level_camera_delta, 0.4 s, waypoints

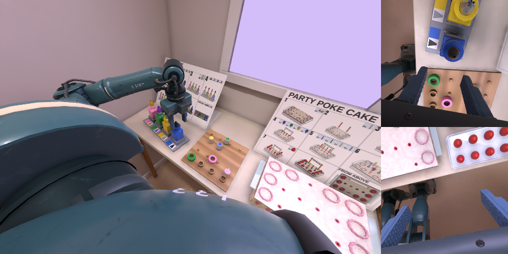R 451 241 -89, 0 100 0, 79 0 -62, 110. L -50 370 383, 0 100 0, 73 0 68, 53. Base. Head 38 46. Camera 533, 0 72 69, 100 0 0

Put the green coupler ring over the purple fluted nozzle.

R499501500 L540540450500457500496 B500500500 E499500
